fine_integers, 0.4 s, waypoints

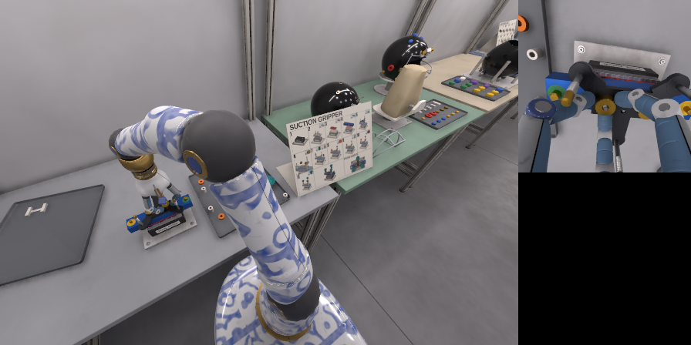R 479 199 119, 1 0 -100, 37 93 1, 22, tips 0 -21 146, 19 11 146, -12 7 147. Base. Head -30 47. Camera 9 111 657, 59 -34 -73, -50 -87 0
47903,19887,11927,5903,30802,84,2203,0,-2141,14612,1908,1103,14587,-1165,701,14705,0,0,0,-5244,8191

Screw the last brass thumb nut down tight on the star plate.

47751,19951,11806,5846,30854,64,29,0,-1141,14212,608,403,13987,435,-199,13805,-4,0,2,-5241,8194
